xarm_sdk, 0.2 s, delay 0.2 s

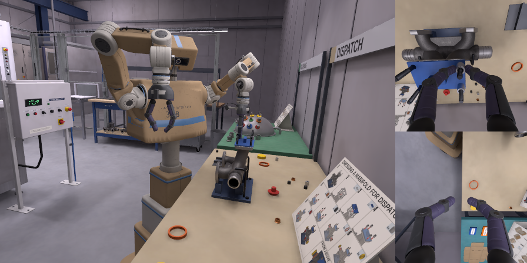R 376 -320 352, 0 0 -100, 86 51 0, 24, tips 0 -20 145, 0 20 146. L 361 152 268, -1 -1 -100, -53 85 0, 13, tips 0 14 147, 0 -16 147. Base. Camera 1052 -775 523, -71 66 -22, 67 74 4
right.set_servo_cartesian([375.6, -319.8, 352.3, 179.9, -0.1, 120.4])
right.set_gripper_position(160)
right.move_thumb(0.0, -20.2, 145.3)
right.move_index(0.0, 20.1, 146.3)
left.set_servo_cartesian([361.0, 152.3, 267.7, -179.9, -0.6, -147.8])
left.set_gripper_position(91)
left.move_thumb(0.0, 14.1, 146.6)
left.move_index(0.0, -16.0, 147.3)
base.move(0.0, 0.0, 0.0)

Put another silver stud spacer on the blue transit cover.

right.set_servo_cartesian([375.4, -319.9, 352.3, 179.9, -0.1, 120.4])
right.set_gripper_position(161)
right.move_thumb(0.0, -20.2, 145.4)
right.move_index(0.0, 20.4, 146.3)
left.set_servo_cartesian([361.1, 152.3, 263.1, -179.8, -0.5, -147.8])
left.set_gripper_position(0)
left.move_thumb(0.0, 14.0, 146.1)
left.move_index(0.0, -15.0, 146.8)
